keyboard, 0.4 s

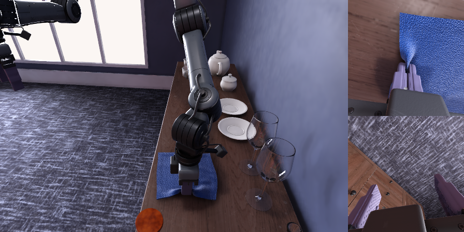R -523 285 607, 0 100 0, -79 0 61, 94. L 40 506 369, 0 100 -2, 0 2 100, 5. Base. Camera 1327, 0 56 83, 100 -1 0

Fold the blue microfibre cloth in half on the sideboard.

L> r46 w36 k12 x5
